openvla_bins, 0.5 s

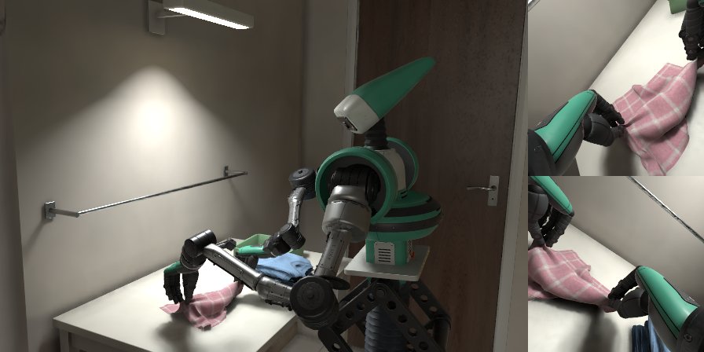R -76 314 1434, -33 92 21, -82 -39 41, 0, tips 16 41 124, 22 51 126, 7 50 126, -12 47 122, -28 49 109. L -216 336 1295, -5 98 20, 59 19 -78, 0, tips 14 -35 124, 22 -48 125, 4 -48 126, -13 -47 122, -28 -49 109. Base. Camera 1414, 1 -99 -15

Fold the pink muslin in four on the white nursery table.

126 125 128 128 129 128 0 128 128 128 128 128 128 128 128 128 128 128 128 128 128 128 128 124 127 129 127 128 0 128 128 128 128 128 128 128 128 128 128 128 128 128 128 128 128 128 128
